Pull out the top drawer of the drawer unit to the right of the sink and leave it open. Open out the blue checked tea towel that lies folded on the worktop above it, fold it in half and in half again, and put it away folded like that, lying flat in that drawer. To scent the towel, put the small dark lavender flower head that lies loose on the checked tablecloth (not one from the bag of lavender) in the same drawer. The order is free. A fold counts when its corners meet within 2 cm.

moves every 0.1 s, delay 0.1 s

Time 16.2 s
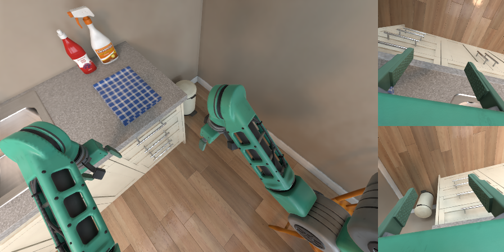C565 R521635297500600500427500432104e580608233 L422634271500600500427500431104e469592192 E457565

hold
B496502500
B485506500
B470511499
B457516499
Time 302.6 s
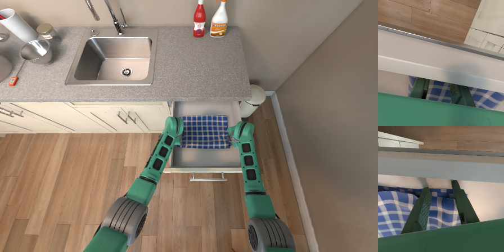C569 R563715306502599511527510404039e558630207 L481715307500600500500500600029e452623222 E500569

R501503497502506500490
R501503497
R501503497501500500497
R500503496500499500490
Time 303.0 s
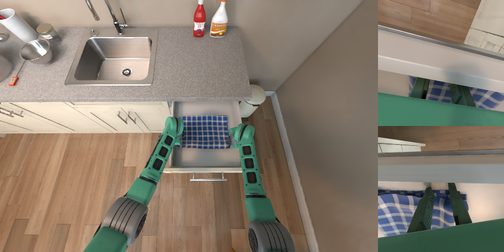C569 R563715305503599513523512403025e558630205 L481715307500600500500500600029e452623222 E500569

R500503497499499500505
R500502498497500500508
R501502498495501499500
R500503498493501498500
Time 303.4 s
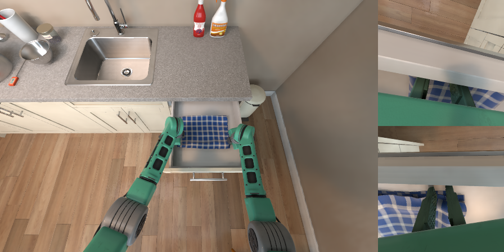C569 R564716305503600509523508403024e558630207 L481715307500600500500500600029e452623222 E500569

R500503498494501499500
hold
R500503497499500500500
hold
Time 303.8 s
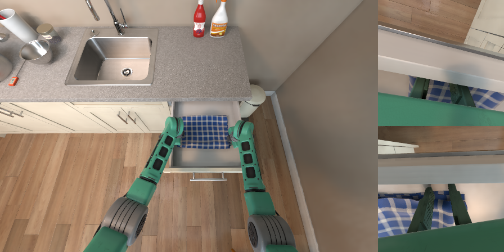C569 R564716305504600504522503403028e558629211 L481716307499600500500500600029e452623222 E500569

hold
R499503498498500499500
R500503498497500499500
R500503498497500499500
R500503498498501500504
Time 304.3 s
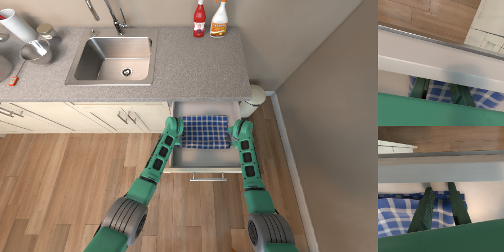C569 R564716305505600502522500403028e558628212 L481716307499600500500500600029e452623222 E500569

hold
R500503499500502500509
R500503500500503500500
R500502501500503500513
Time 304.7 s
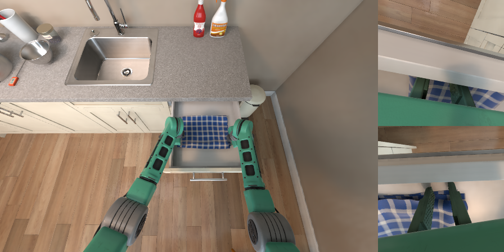C569 R564716305505600501520500402029e558628213 L481715307500600500500500600029e452623222 E500569

R500502501499503500500
R500503501499503499500
hold
hold
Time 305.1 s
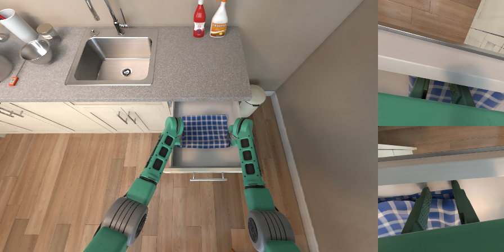C569 R564715306505600501516500401040e558628214 L481716307499600500500500600029e452623222 E500569

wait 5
R500498498
R500493499499501500490
R499489501
R499486504
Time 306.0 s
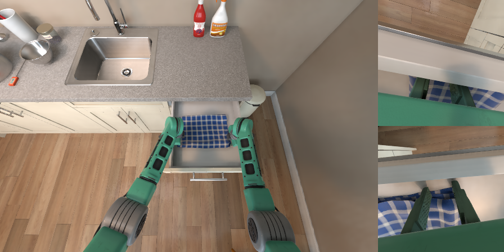C569 R564714306505600500516499401041e558627214 L481715307500600500500500600029e452623222 E500569

R498487506500503500500
R497490509500507501500
R497494512501512501496
R497499512500515501500
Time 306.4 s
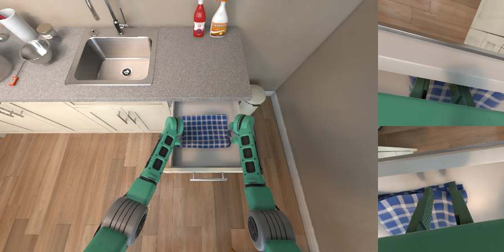C569 R563709309505600500509500400030e558626217 L481715307499600501500499600029e452623222 E500569

R496501512500516501500
R496500513500516501500
R498500509500511500500
R499501503500504500500
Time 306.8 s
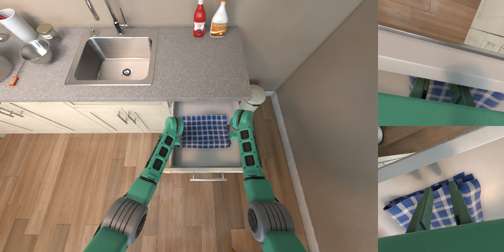C569 R561709314504600499487500401031e558624222 L481715307499600501500499600029e452623222 E500569

hold
hold
hold
R500498506501494500540
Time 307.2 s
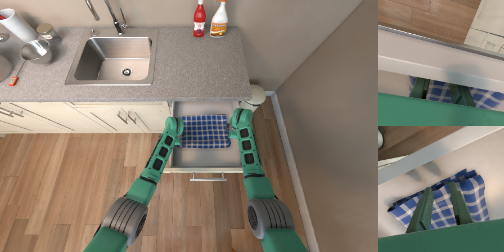C569 R561709314504600499486500401031e558624222 L481715307500600500500500600029e452623222 E500569

R499496513501488500500
R499496517501485500500
R498497517501485499500
R498499516501485499500
